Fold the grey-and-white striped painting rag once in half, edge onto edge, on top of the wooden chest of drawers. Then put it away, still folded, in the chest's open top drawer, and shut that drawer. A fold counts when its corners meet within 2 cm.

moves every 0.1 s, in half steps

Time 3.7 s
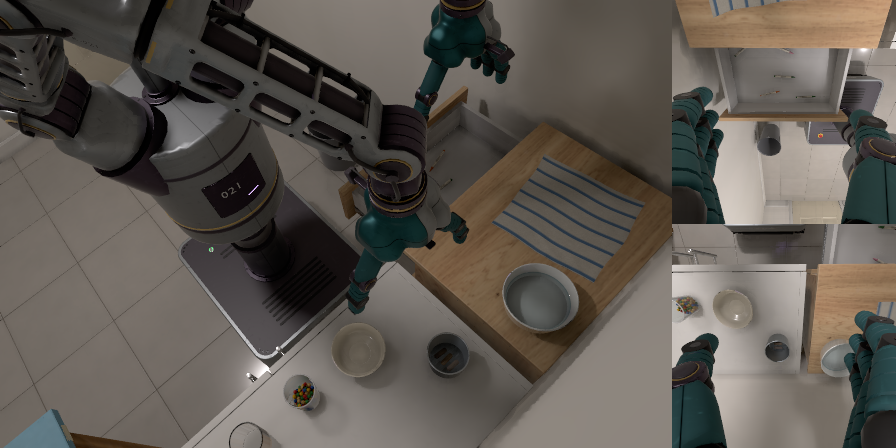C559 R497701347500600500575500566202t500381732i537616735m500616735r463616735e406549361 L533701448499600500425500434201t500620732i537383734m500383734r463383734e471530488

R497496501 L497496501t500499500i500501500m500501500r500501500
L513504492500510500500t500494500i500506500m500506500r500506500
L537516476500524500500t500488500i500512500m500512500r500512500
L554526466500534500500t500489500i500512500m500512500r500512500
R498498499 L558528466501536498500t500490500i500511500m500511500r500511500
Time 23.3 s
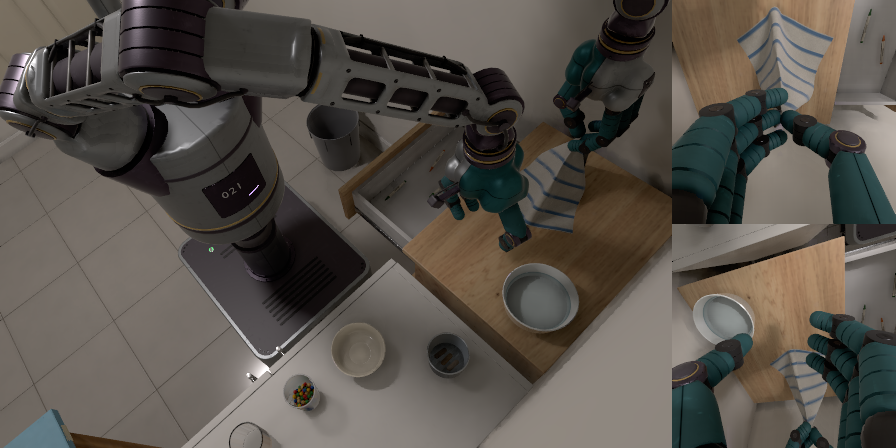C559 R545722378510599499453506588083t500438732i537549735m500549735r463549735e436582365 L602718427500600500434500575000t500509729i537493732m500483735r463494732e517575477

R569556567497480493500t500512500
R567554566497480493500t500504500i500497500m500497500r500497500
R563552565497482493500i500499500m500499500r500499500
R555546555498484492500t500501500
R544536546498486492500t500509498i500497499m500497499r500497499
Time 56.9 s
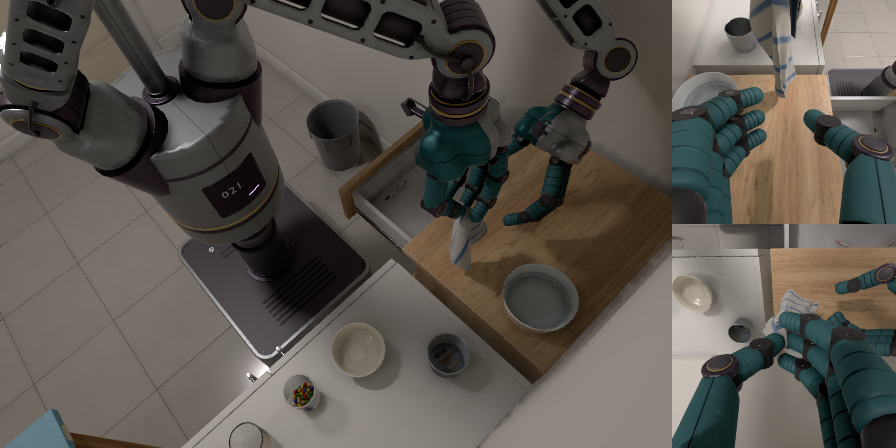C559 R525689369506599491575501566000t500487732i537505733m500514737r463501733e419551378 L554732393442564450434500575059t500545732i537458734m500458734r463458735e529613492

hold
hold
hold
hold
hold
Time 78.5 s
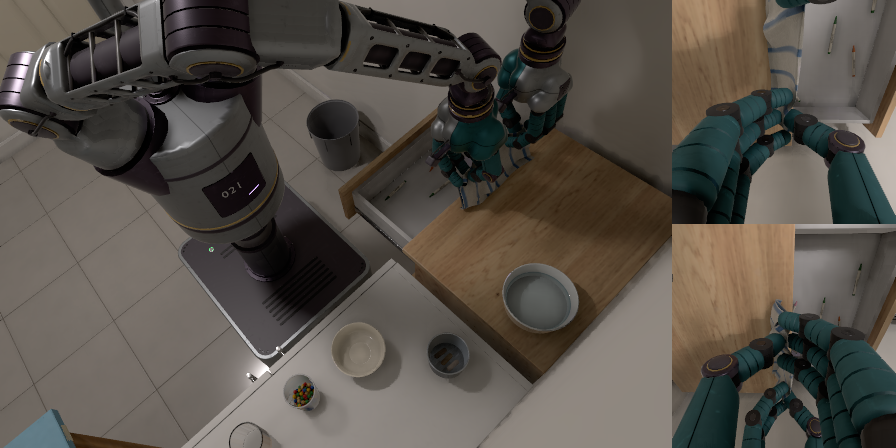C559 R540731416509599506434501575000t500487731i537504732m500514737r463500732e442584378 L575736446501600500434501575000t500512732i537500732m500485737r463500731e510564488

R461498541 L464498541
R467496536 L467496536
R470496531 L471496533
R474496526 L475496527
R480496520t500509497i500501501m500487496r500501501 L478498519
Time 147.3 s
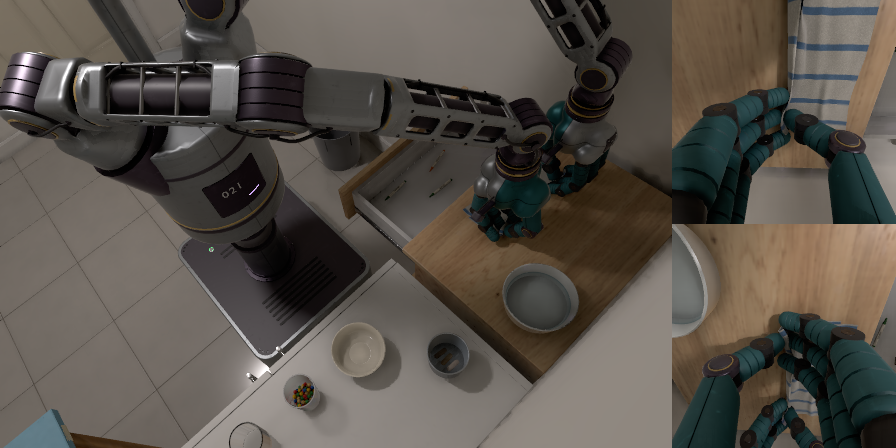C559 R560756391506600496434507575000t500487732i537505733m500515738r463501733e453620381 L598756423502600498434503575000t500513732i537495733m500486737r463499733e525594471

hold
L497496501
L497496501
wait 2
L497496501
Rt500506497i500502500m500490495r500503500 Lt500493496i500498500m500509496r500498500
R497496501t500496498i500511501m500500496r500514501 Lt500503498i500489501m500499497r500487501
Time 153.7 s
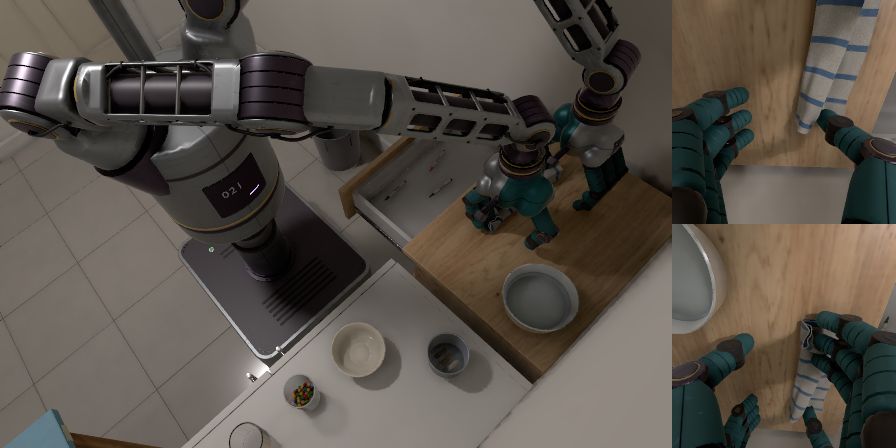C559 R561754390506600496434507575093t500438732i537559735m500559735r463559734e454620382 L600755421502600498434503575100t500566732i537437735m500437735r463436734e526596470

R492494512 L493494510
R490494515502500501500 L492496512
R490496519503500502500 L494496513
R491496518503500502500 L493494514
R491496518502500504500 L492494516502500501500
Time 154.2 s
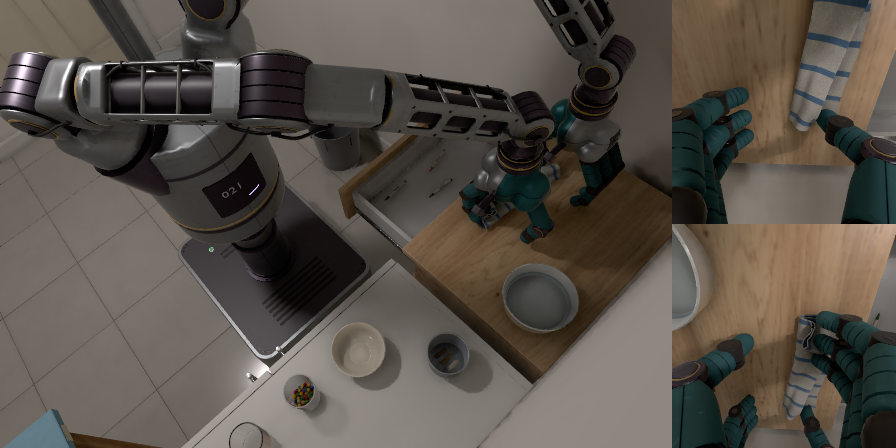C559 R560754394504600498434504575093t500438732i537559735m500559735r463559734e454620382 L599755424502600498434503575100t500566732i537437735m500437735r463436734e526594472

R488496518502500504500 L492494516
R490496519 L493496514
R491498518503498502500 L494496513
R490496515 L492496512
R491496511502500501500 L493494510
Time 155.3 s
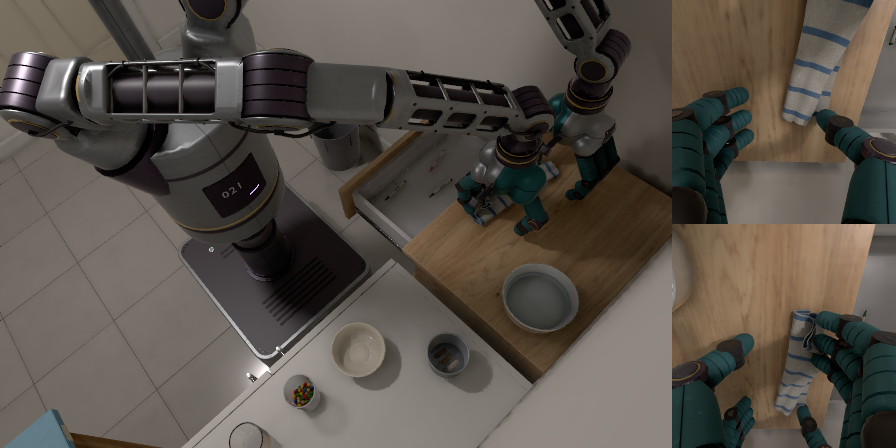C559 R558754400501600501434500575093t500438732i537559735m500559735r463559734e454621384 L598755428501600498434502575100t500566732i537437735m500437735r463436734e525593474

Rt500503500i500497500m500497500r500497500 L497490501t500497500i500503500m500503500r500503500
Rt500509500i500491500m500491500r500491500 L497486501t500491500i500509500m500509500r500509500
R493496503t500512500i500488500m500488500r500488500 L493488503t500488500i500512500m500512500r500512500
R491496506t500512500i500488500m500488500r500488500 L491494506498500499500t500488500i500512500m500512500r500512500
R490496508t500512500i500488500m500488500r500488500 L488496511497500498500t500488500i500512500m500512500r500512500
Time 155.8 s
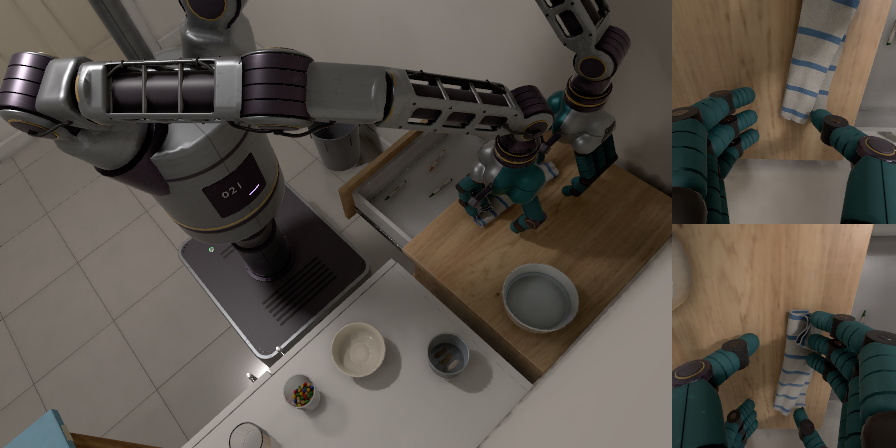C559 R557754400501600501434500575076t500446732i537550735m500550735r463550735e454620384 L598753429502600498434502575083t500557732i537446735m500446735r463445735e524591475

R491494511t500512500i500488500m500487500r500488500 L483496515495500497500t500488500i500512500m500513500r500512500
R487494513t500512500i500488500m500487500r500488500 L482496517494500494500t500487500i500512500m500513500r500512500
R487496513t500512500i500488500m500487500r500488500 L482496520494500494500t500487500i500512500m500513500r500512500
R488496511t500512500i500488500m500487500r500488500 L481494518493500496500t500487500i500512500m500513500r500512500
R485498512t500512500i500488500m500487500r500488500 L482496517495500497500t500487500i500512500m500513500r500512500
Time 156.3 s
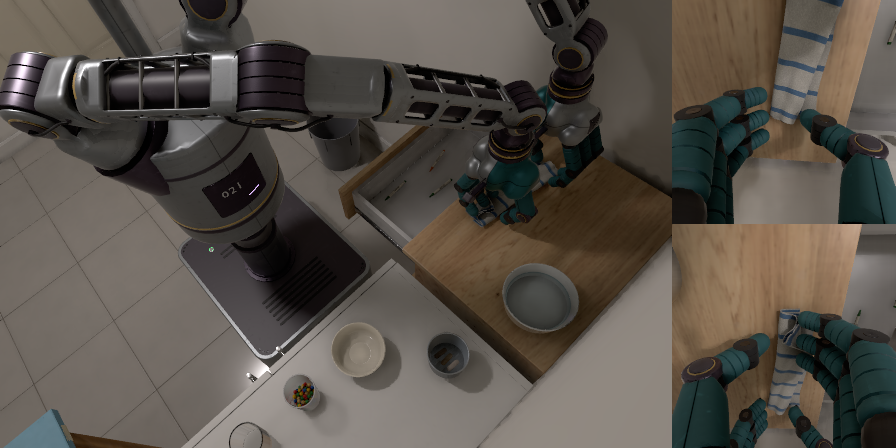C559 R555754403501600501434500575036t500465732i537531735m500530735r463530735e454617384 L594753433507600493435510575043t500538732i537465735m500466735r463465735e522585481

R487498513t500512500i500488500m500488500r500488500 L482496517495500497500t500487500i500512500m500513500r500512500
R487496513t500511500i500494500m500494500r500495500 L482496517495500497500t500488500i500512500m500506500r500512500
R488494511t500505500i500494500m500496500r500495500 L483494518495500497500t500494500i500505500m500507500r500505500
R489494510501500498500t500501500i500499500r500499500 L484496513495500497500t500495500i500505500r500505500
R490496508t500503498i500496499m500496499r500496499 L488496511495500497500t500497499i500502500m500504499r500501500
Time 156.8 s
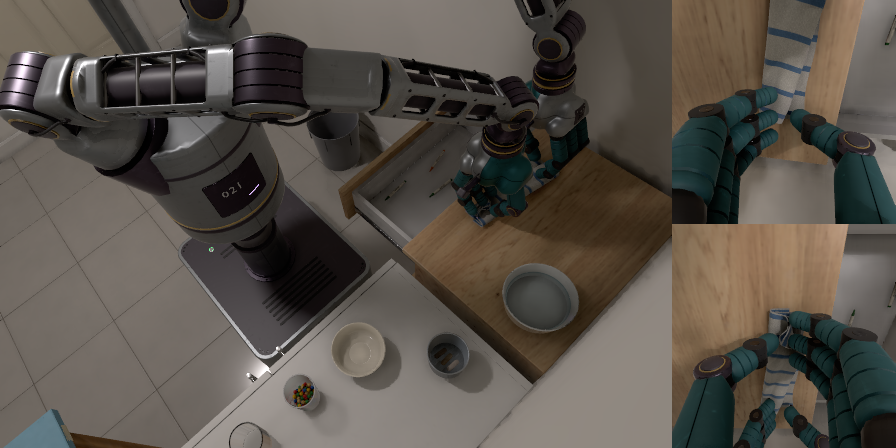C559 R552754407502600501434500575013t500477732i537519735m500519735r463520735e453614384 L590753437511599489435516575016t500524732i537478735m500479735r463478735e519581486

R492496504t500507497i500495498m500494498r500495498 L490496508t500498500r500502500
Rt500509497i500495498m500494498r500495498 L494496506i500501500
R496498502
Rr500498500 L497496501t500497500i500503500m500502500r500503500
R497496501i500498500m500498499r500498500 Lt500498499i500501499m500501500r500501499
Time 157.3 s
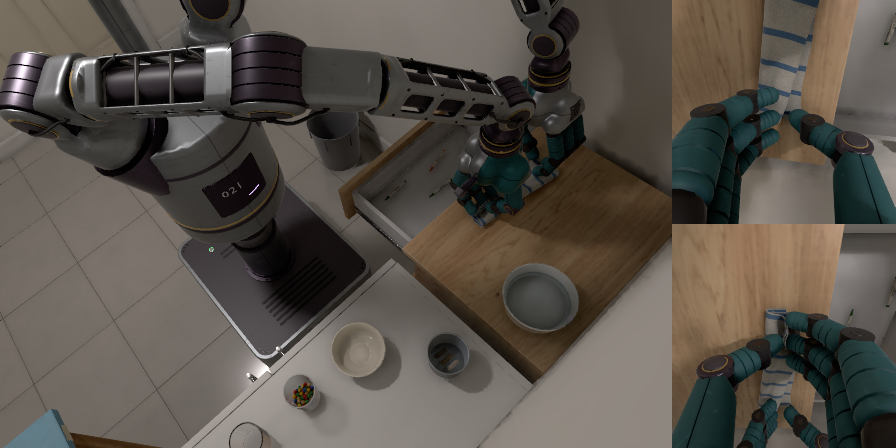C559 R551754408502600501434500575001t500484729i537515733m500513733r463515733e453613384 L589753439511599487435517574011t500522732i537481735m500482734r463480735e519580488

Lt500495498i500503499m500502500r500503499
Rt500503499m500497499 Lt500499500i500501500m500499500r500501500
Ri500499500r500499500 Lt500497499i500502500m500501500r500502500
Lt500494498i500503499m500502499r500503499
L497498501t500500501i500501500m500501500r500501500
Rr500499500 L497506501t500499500
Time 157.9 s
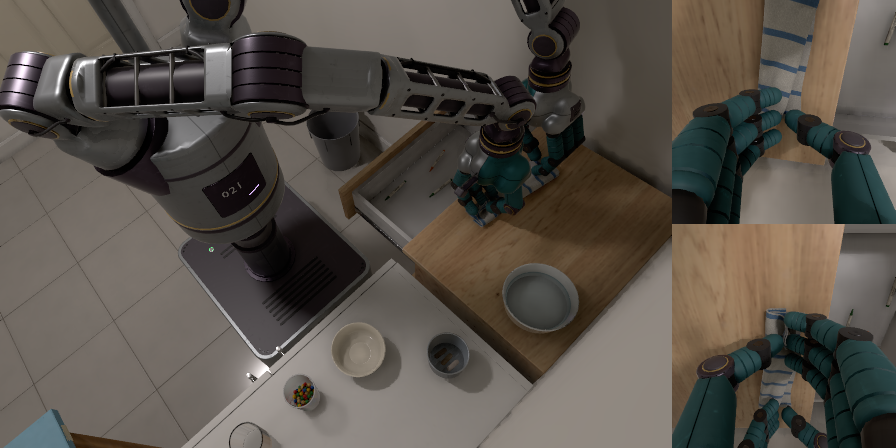C559 R551754407502600501434500575001t500485729i537513733m500514733r463513733e453613383 L589754438511599487435517574003t500516730i537485734m500484734r463484734e519580488

L497512501t500503502
Ri500499500 L497512501t500502501
L498508499
Rt500503499m500496499 L498504499
L497504501
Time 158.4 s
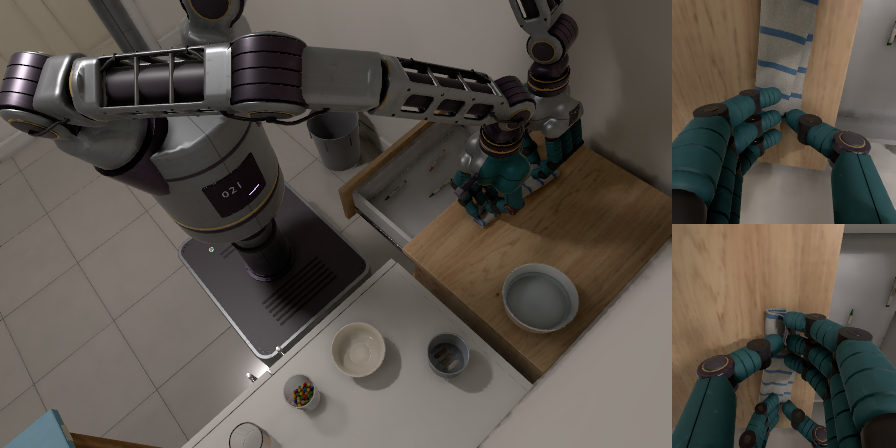C559 R551754407502600501434500575001t500485729i537512733m500514733r463512733e453613383 L589757438511599488435517574006t500517731i537484734m500483734r463484734e520583487

hold
Lt500503500
Rm500496499 Lt500503501
hold
L498502499500500500500
L499502497507500507500t500499500i500501500m500501500r500501500
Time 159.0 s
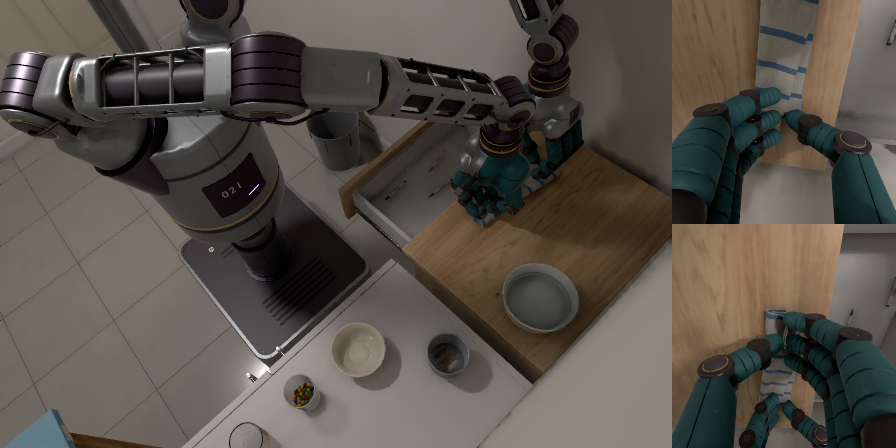C559 R551754407502600501434500575000t500485730i537512733m500513734r463512733e453614384 L589757439510599488435515574005t500517731i537484734m500483734r463484734e520583487

R497494501t500504499 L501502496516500513500
R499486497 L503502492514500512500t500501500i500499500m500499500r500499500
R502476494498500499500r500499500 L503500492t500504501i500498500m500498500r500498500
R503468492i500499500 L502498494503500499500t500511502i500490501m500491501r500491501
R503468492498500499500m500495499 L502498494503500499500t500506501i500495500m500495501r500497500
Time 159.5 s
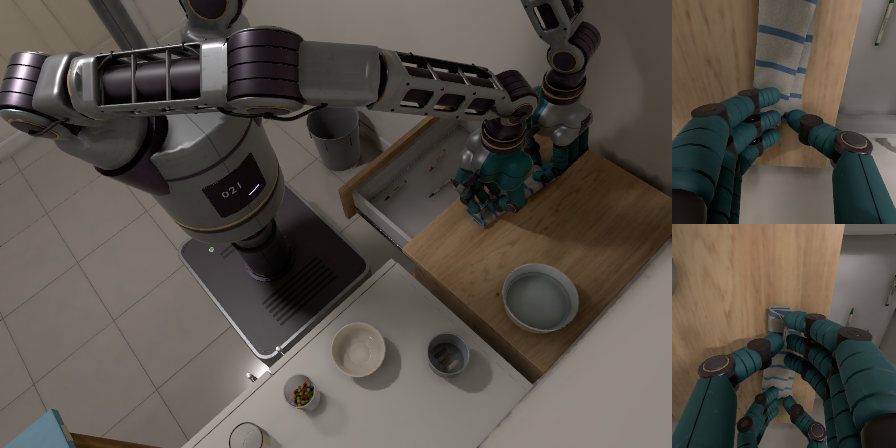C559 R552750406502600500434501575000t500485730i537511733m500514734r463511733e453611383 L590757437503600496434505575011t500520731i537480734m500481734r463479735e523587481

R505474489 L503500492t500512501i500490500m500490501r500493500
R506482487498500499500 L502500494t500508501i500495500m500495501r500498500
R507490486r500499500 L502500494500500500500t500513501i500490501m500488501r500493500
R508494484498500499500t500504498 L502500494i500497500m500492500r500497500
R508498481498500499500 L502500494502500501500t500515501i500494500m500486500r500492500
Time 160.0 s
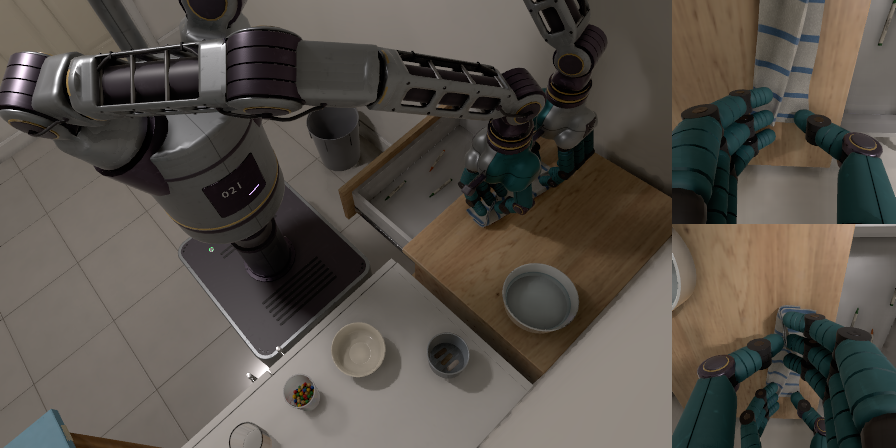C559 R555747402503600499434503575000t500485730i537511733m500513735r463511733e452611383 L592757435502600497434504575032t500531731i537472734m500470734r463473735e523589479

R509500479497500498500i500499500 L502500494t500511501i500498500m500491500r500496500
R509502479 L502500494t500515501i500492500m500487500r500491500
R510504481498500496500 L501500496t500512501r500494500
R509504479t500504499 L501500496t500516500i500487500m500487500r500490500
R505506482 L502500494t500513501i500490501r500494500
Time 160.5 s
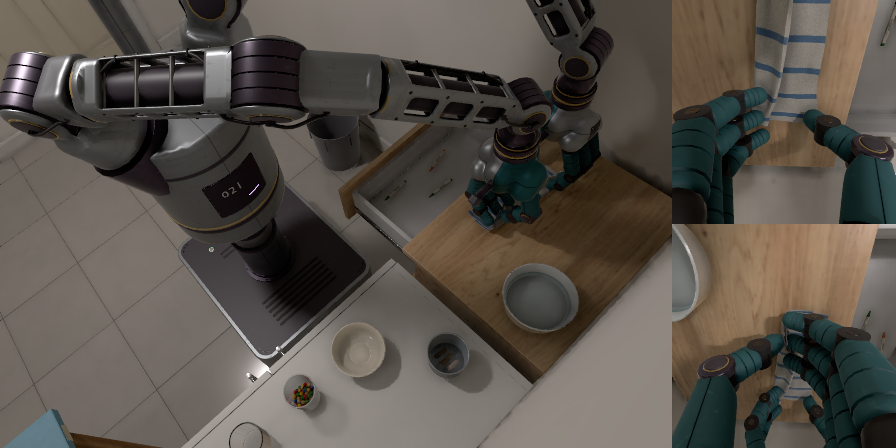C559 R558749396504600498434505575000t500485730i537510733m500514735r463510733e453614382 L593757433502600498434503575064t500547731i537461734m500454734r463462735e524590477

R505508482498500496500 L502500494t500516500i500487500m500491500r500490500
R504510483t500505498m500494498 L501500496t500513500i500493500m500499500
R504510483 L501500496t500516500i500491500m500497501r500489500
R505510482498500499500 L503500495t500514500i500493500m500497500r500491500
R505510482497500498500 L503500495t500510500i500495500m500497500
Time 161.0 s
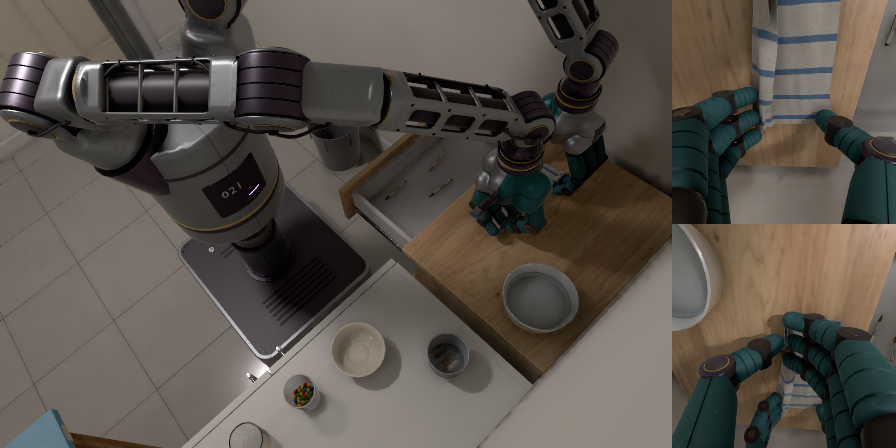C559 R560753391506600497434506575000t500485730i537510733m500514735r463510733e453618382 L595757431502600498434503575089t500565731i537448734m500448734r463449735e525592476

R503510485 L501498496i500501500m500501500r500501500
L498498499t500494501i500504500m500504500r500505500
Lt500488500i500506500m500505500r500507499
R497496501 L497498501t500486499i500505499m500505499r500506499
Lt500489499
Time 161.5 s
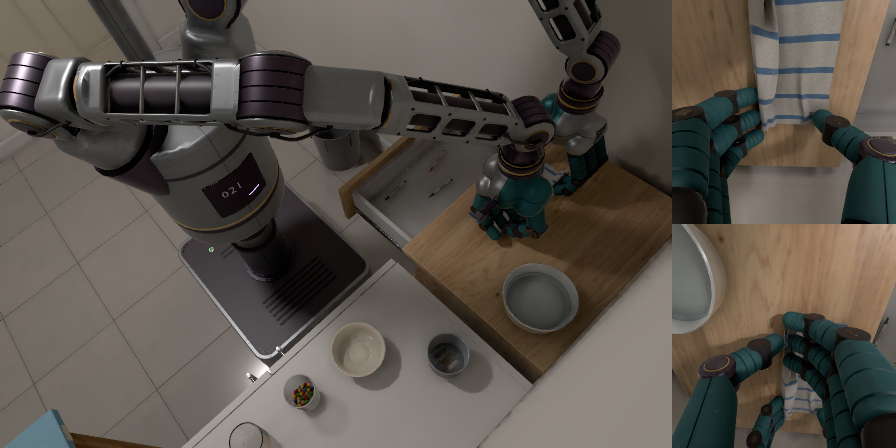C559 R561754390506600496434507575000t500485730i537510733m500514735r463510733e454620382 L595757431501600498434502575076t500557731i537453734m500452734r463455734e525592475

Lt500493500i500504500m500504500r500504500
Lt500497500
Lt500499501
Li500502500m500502500r500502500
hold
Rt500502499i500502500m500497498r500502500
Rt500494500i500509501m500504499r500508501
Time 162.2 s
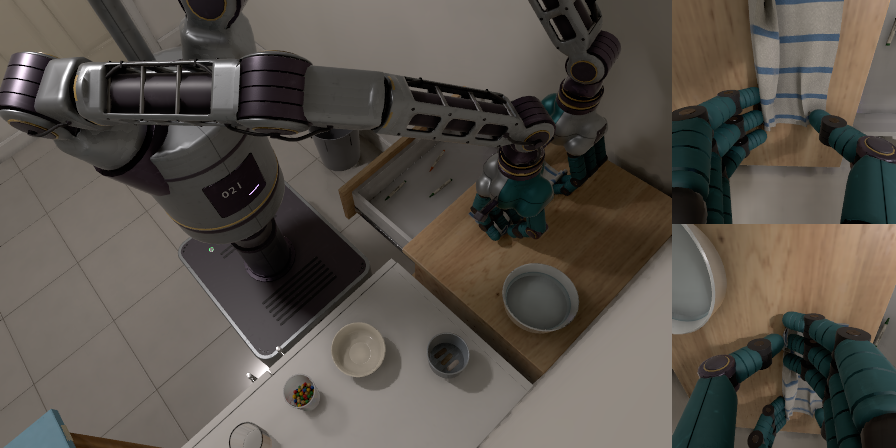C559 R561754390506600496434507575000t500485730i537511733m500514735r463511733e454620382 L595757431501600498434502575069t500554731i537457734m500456734r463459734e525592475

Rt500488502i500514502m500510500r500513502 Lt500501500
Rt500487502m500511500r500512502
hold
Rt500496501i500503500
Rm500501500 Lr500500501
R497494501
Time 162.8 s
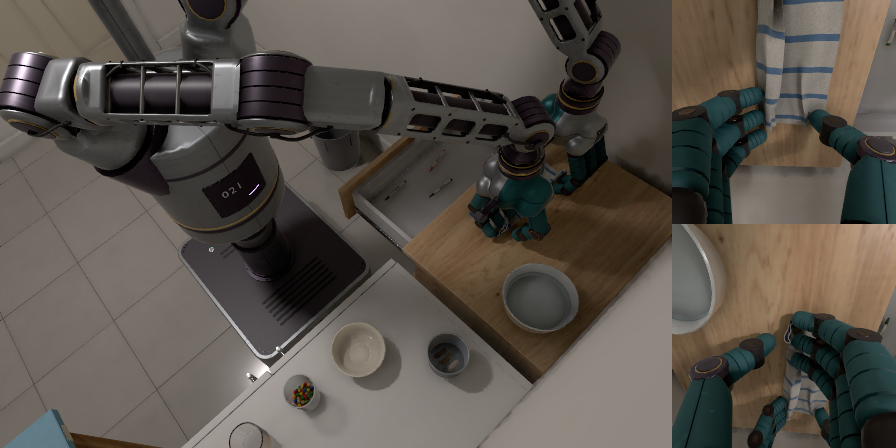C559 R561754390506600496434507575024t500473732i537524735m500525734r463524735e454620382 L595757431501600498434502575070t500554731i537457734m500456734r463459734e525592475

R497488501 L497492501
R497480501 L497486501e503506507
R496468499 L496474499e500500507
R494458501 L494464501500500500500t500499501r500502500e497492505
R494456501 L496462499t500494501i500506501m500506501r500508500e497492505
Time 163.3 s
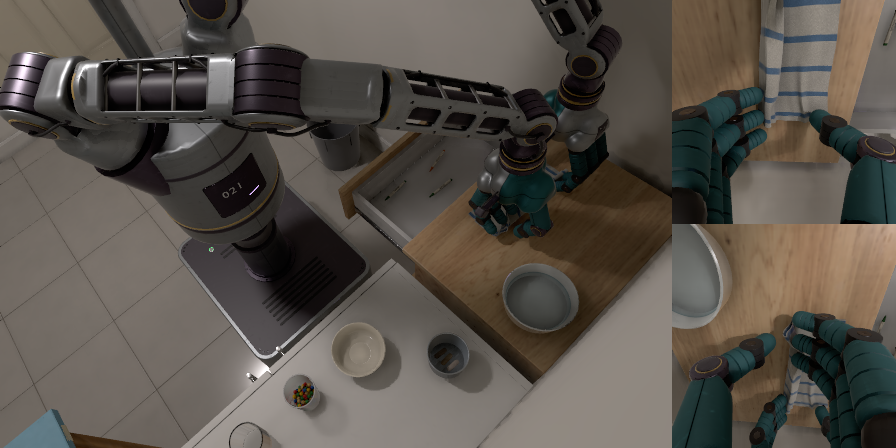C559 R561750390507600495434508575024t500472732i537525735m500525734r463524735e453616381 L595754431502600498434503575070t500555731i537457734m500456734r463459735e524589477

R497458501t500499500i500501500m500501500r500502500 L498464499t500489501i500511501m500511501r500505500
R493474507502500501500t500494500i500507500m500506500r500507500 L495476504t500488500i500511500m500511500r500505500
R489488517502500504500 L493488507500500500500t500488500i500506500m500506500r500505500
R481498528502500504500t500495500i500505500 L488494511498500499500t500488500i500504500m500504500
R476504537502500504500 L485494516t500498499i500503499m500503499r500502499
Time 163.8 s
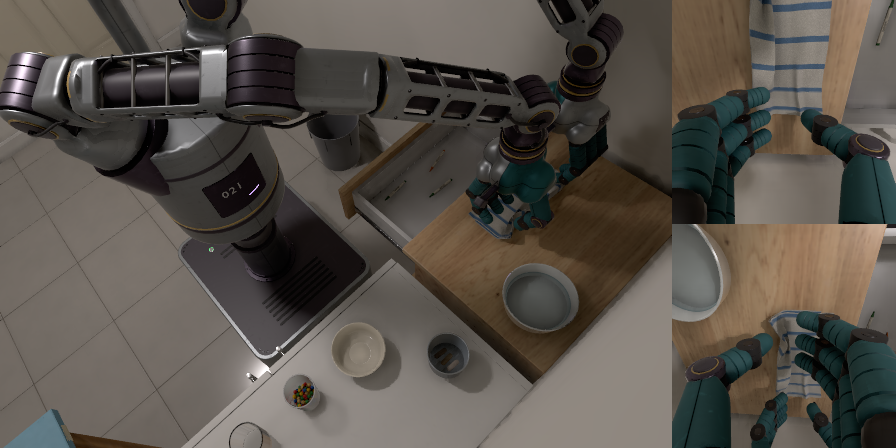C559 R559744393505600497434506575035t500467732i537531735m500530734r463531735e452612381 L594749432502600498434503575044t500539732i537468735m500467735r463468735e522585479

R474504540504500505500 L482494520497500498500t500499500i500502500m500502500r500501500
R475504538 L480496516t500496500r500501500
R476504532505500503500 L484496513498500499500t500495499i500501500m500501500r500502500
R481502526 L488496511498500499500t500499500i500499500r500501500
R485500519503500502500 L492496509t500499500i500500499
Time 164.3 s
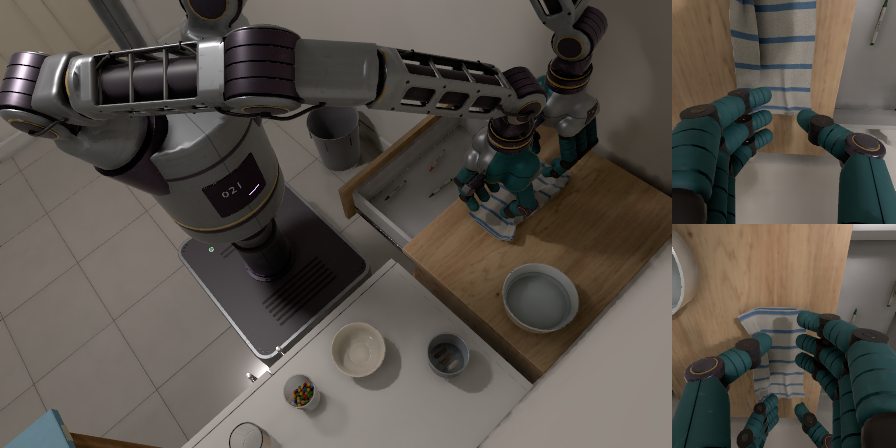C559 R554746403502600500434502575036t500466732i537531735m500531734r463531735e452609382 L591749436504600495434506575037t500535731i537470735m500469735r463469734e520581482

R488498514 L491496506t500497500i500502500m500502500r500501500
Lt500501500i500500501m500499500r500499500
R496496502502500501500 Lt500498500i500501500m500501500r500502500
Lt500500501i500499500m500499500r500499500
Lt500499500
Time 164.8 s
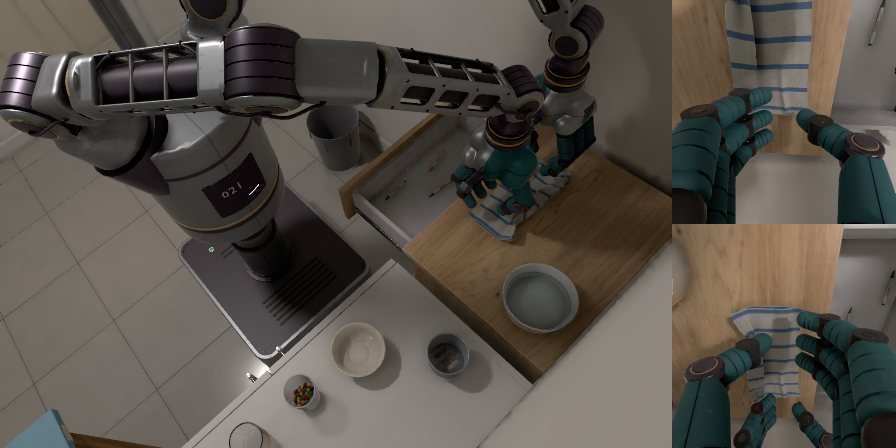C559 R553746405501600501434500575036t500466732i537531735m500531734r463531735e452609383 L590749437504600495434506575035t500534732i537470735m500470734r463470734e520581483

Lr500499500
hold
hold
R497496498
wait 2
R496496499
hold
R497502501t500499500i500501500m500501500r500501500 L499500502t500503500i500497500m500497500r500498500
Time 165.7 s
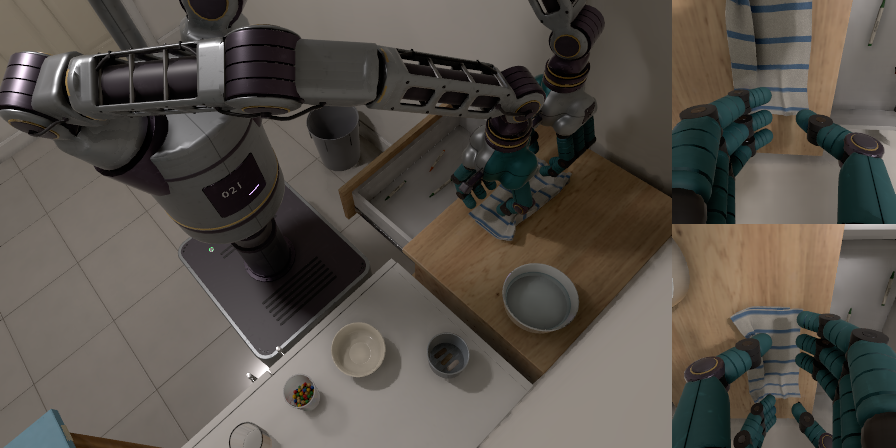C559 R553746404501600501434500575036t500466732i537531735m500531734r463531735e452610382 L590749437504600495434506575035t500533732i537469735m500469734r463469734e520581483

R499520502 L498512503503500502500
R500536500498500499500 L497524505505500503500r500498500
R503542499 L496530502505500503500t500501500
R502534501498500499500 L498524503505500503500
R499522502 L496514502
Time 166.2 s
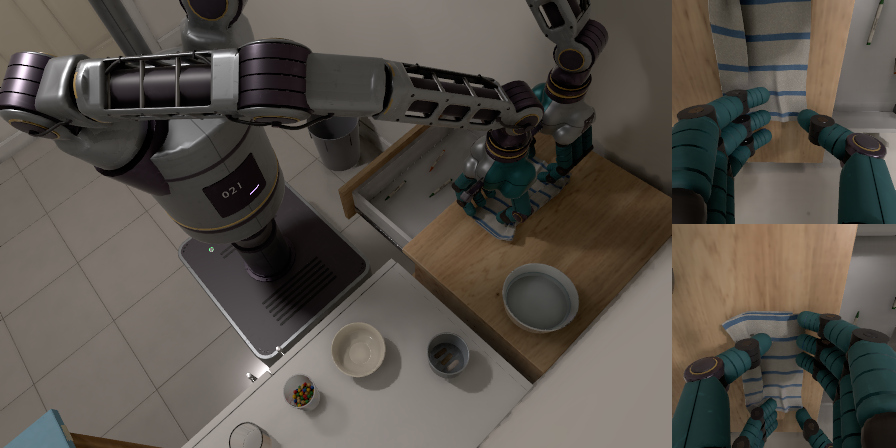C559 R554756404500600500434500575038t500466732i537532735m500532734r463532735e454617385 L590756438500600499434501575041t500536732i537467735m500467735r463467735e523587480

R496512502 L496508502
R494506501 L497506501
R497502501 L497504501
hold
Rr500500499 L498500499
